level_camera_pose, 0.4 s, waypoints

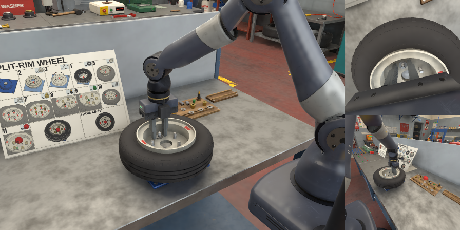R -35 496 784, 0 100 -1, 88 0 48, 27. Base. Camera 573, 1 48 88, 100 -2 0
R491624446500600499588500548027 B500500500

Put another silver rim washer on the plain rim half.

R494612452500600499588500548027
